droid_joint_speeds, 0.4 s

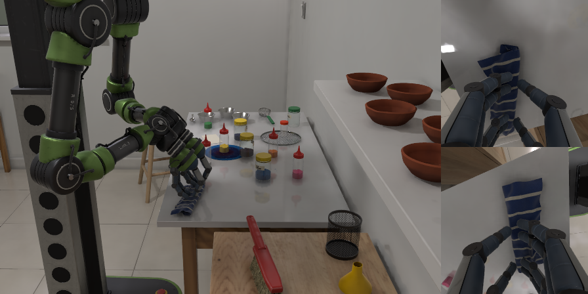R joints -56 -24 122 -44 -76 -111, 311 -40 43, 16 2 -99, -97 16 -16, 9, tips 0 -13 146, 12 13 147, -12 13 147. L joints -49 -26 123 -36 -62 -134, 326 51 44, 17 2 -99, 97 -16 16, 8, tips 0 13 146, 12 -12 147, -12 -12 147. Torso joints 618. Base. Camera 507 -1347 728, -7 93 -37, 100 7 -1

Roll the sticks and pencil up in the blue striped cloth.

[-0.02, -0.01, -0.01, -0.01, -0.01, 0.03, 0.93, 0.000, 0.000, 0.000, 0.000, 0.000, 0.000, 0.000, 0.000, 0.000, -0.02, -0.01, -0.01, -0.01, 0.01, 0.03, 0.94, 0.000, 0.000, 0.000, 0.000, 0.000, 0.000, 0.000, 0.000, 0.000, 0.000, 0.000, 0.000, 0.000]
